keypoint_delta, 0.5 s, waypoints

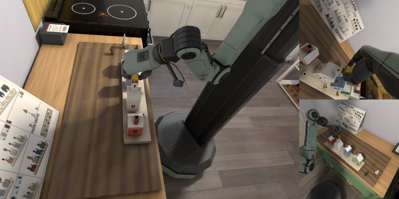R 14 475 478, -3 90 42, -100 0 -8, 13, tips 20 33 149, 20 77 150, 8 54 76, -13 52 67. Base. Camera 695, 12 78 61, 99 -15 0

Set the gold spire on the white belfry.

R502502498487499503513499505t501509498i501491498m500500500r500499501
